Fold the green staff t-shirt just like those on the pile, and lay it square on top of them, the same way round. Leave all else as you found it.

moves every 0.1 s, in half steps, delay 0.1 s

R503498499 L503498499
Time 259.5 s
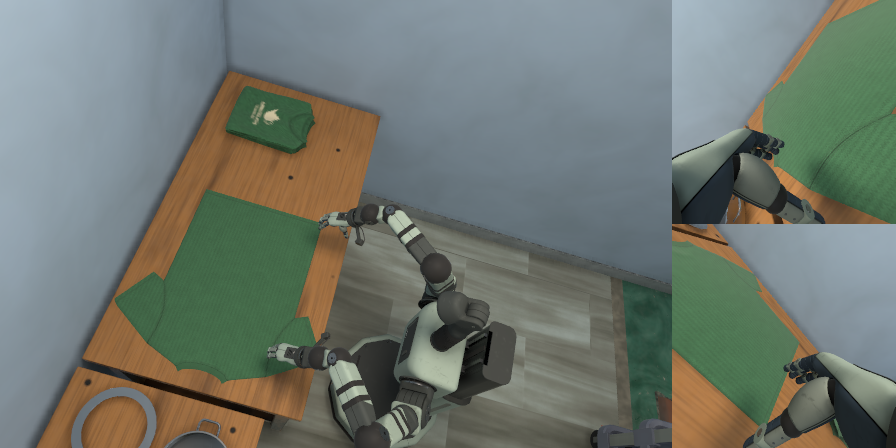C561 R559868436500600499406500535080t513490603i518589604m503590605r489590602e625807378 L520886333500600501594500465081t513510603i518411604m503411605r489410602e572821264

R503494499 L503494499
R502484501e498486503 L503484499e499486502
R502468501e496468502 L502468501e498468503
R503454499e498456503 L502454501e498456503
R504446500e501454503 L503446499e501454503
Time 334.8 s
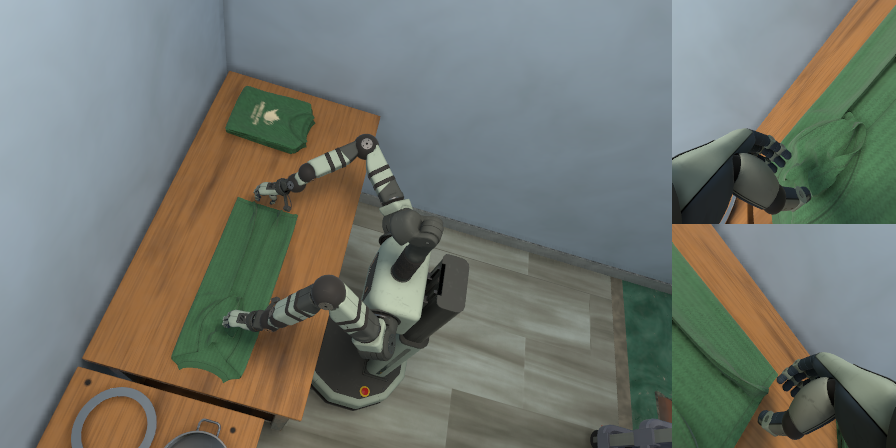C561 R497898483492600503404492527037t513514604i517564605m504564605r490565602e584824499 L480896363492600503596509473038t513486605i518435605m503436606r490435602e542790351

R485510505497500486500 L491506504499500497500
R469524509494500475500 L477514507498500492500
R457530509492500470500 L463520511497500489500
R457530509492500470500 L459524510497500486500
R460528509492500470500 L458526512497500486500
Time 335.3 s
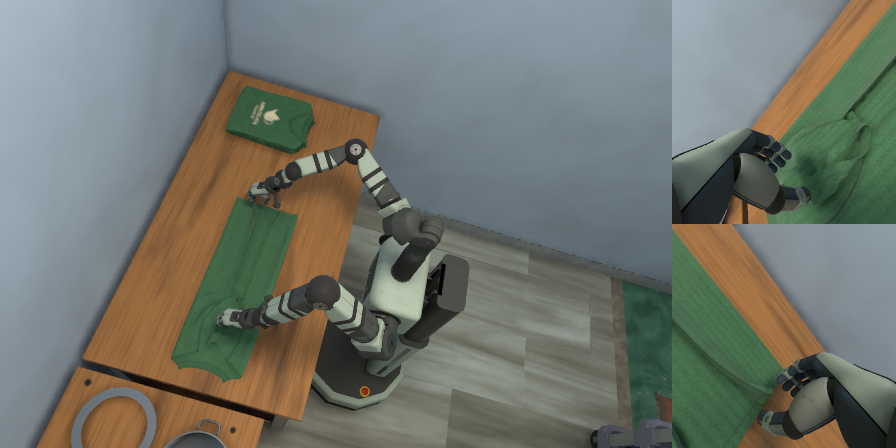C561 R490903485510600498404510527037t513514604i517564605m504564605r490565602e574825493 L474899365498600501596502473038t513486605i518435605m503436606r490435602e539793352

R463528511492500470500 L460526513497500486500
R466526510493502473500 L462524512497500489500
R471524510494502475500 L465520512497500489500
R476524505494500483500 L471518510496500491500
R489530498 L473516510498500492500
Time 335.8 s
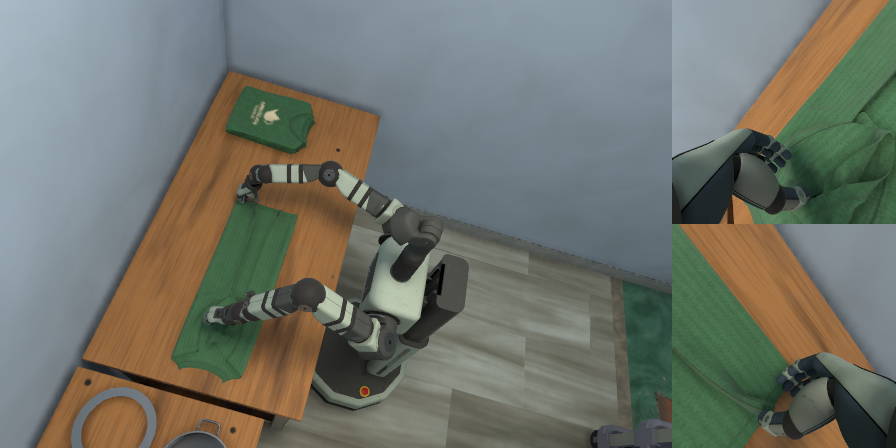C561 R482911487535593490410536525037t513514604i517564605m504564605r490565602e553834474 L464906368510599498596490473038t513486605i518435605m503436606r490435602e530802353

R509532496 L479522508499500495500
R526520495 L491532504
R535508493 L502536501
R538500490 L509532496
R542498488 L516522493
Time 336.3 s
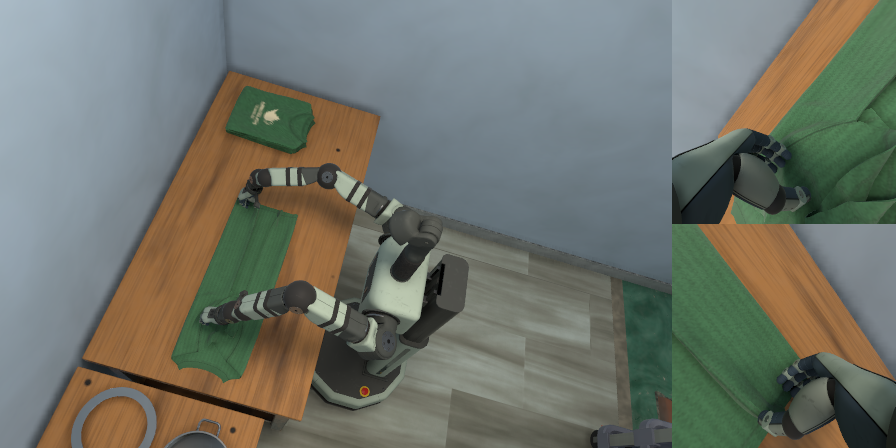C561 R485917486536593490411537525037t513514604i517564605m504564605r490565602e553837474 L461914370513599497595486474038t513486605i518435605m503436606r490435602e525809354

R540496487 L524512491
R540498487 L531504491
R538498488 L533500492
R539498489 L531498491
R539498489 L531498491
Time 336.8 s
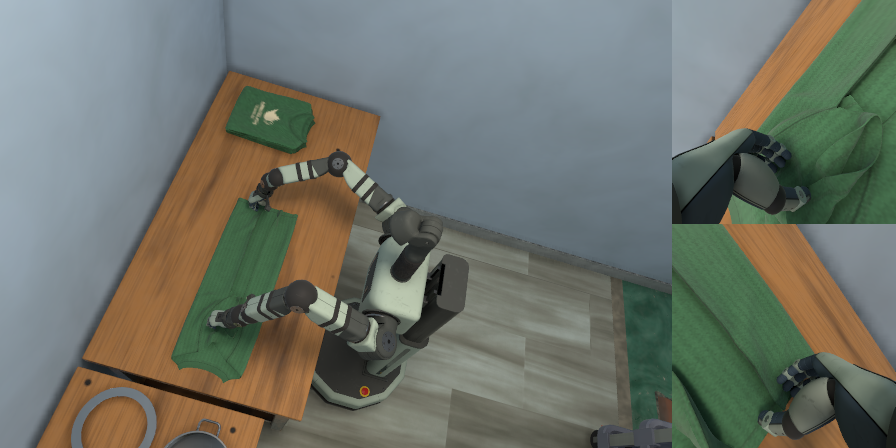C561 R495917483536593490411537525037t513514604i517564605m504564605r490565602e561832484 L467916368513599497595487474038t513486605i518435605m503436606r490435602e526809354

R538498488 L531498491
R538498488 L531498491
R537492489 L532500489
R536478491 L532500489
R540466487 L531498491
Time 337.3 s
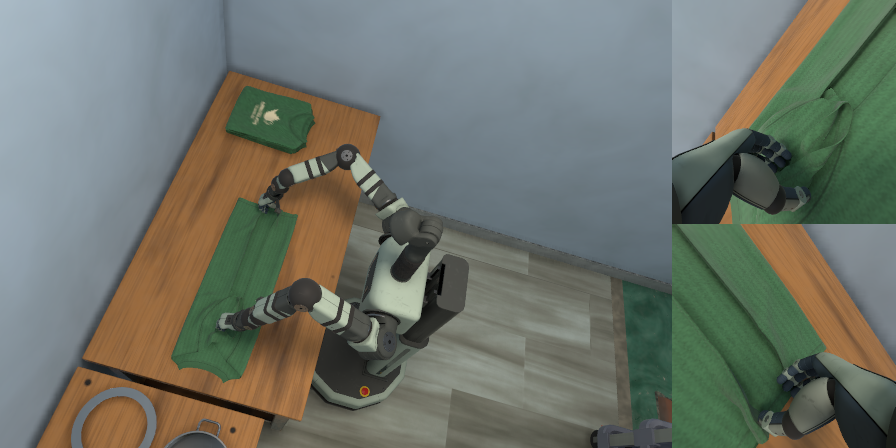C561 R504916481536593490411537525037t513514604i517564605m504564605r490565602e568829490 L475917365513599497595487474038t513486605i518435605m503436606r490435602e528805354

R551462484 L531498491
R562470481 L533500492
R573486478 L531500491
R573504478 L531500491
R562520481 L532500489
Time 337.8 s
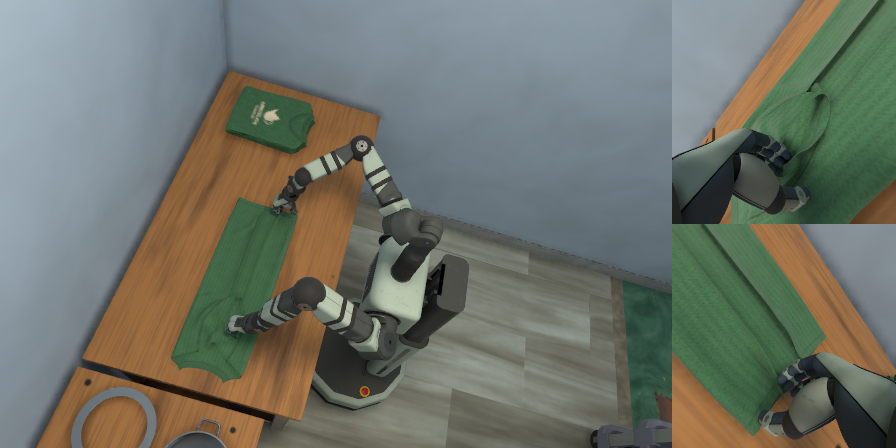C561 R520910476535593490410537525037t513514604i517564605m504564605r490565602e579823496 L483917363513599497595487474038t513486605i518435605m503436606r490435602e530802354

R541528485 L531500491
R517530491 L531500491
R496524500 L531500491
R481514505 L531500491
R473504507 L531500491
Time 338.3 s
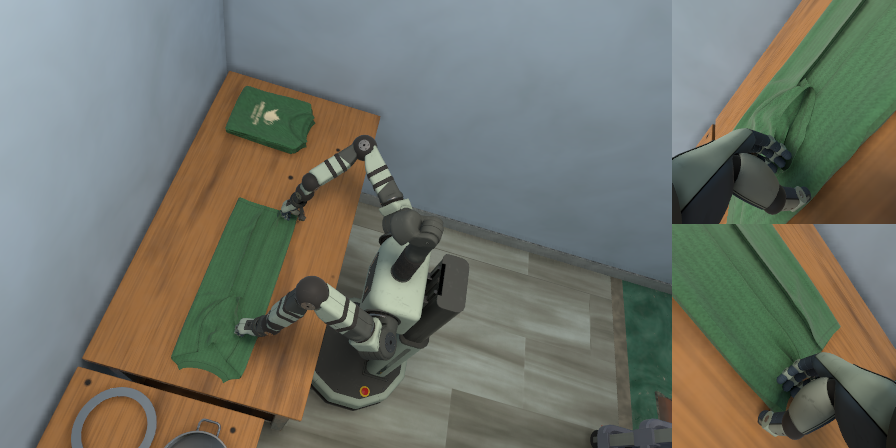C561 R525917475536593490411537525037t513514604i517564605m504564605r490565602e582826499 L491917361513599496595487474038t513486605i518435605m503436606r490435602e532800354

R468500507 L532498489
R467498508 L532498489
R467498508 L532500489
R467498508e477510488 L531500491
R467498508 L531500491
